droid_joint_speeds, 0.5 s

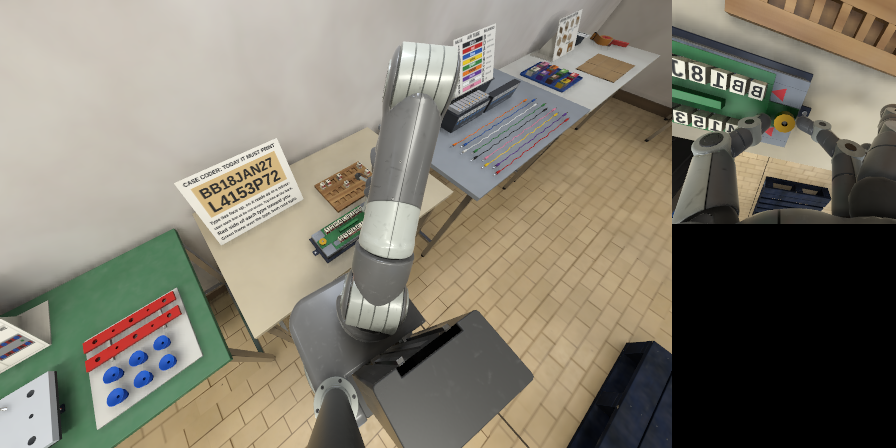R joints 42 38 2 116 -11 30 23, 425 -310 74, 0 -1 -100, 37 -93 1, 34, tips 0 -30 176, 30 123 159, 0 27 177, -30 120 161. Torso joints 899. Base. Camera 0 122 873, 46 -26 -85, -50 -87 0

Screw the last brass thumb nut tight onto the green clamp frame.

[0.43, 0.05, 0.51, -0.01, -0.70, 0.09, -1.57, 0.77, 0.000, 0.000, 0.000, 0.000, 0.002, -0.001, 0.000, 0.000, 0.000, 0.000, 0.002, 0.000, -0.003, 0.000, 0.000, 0.000]
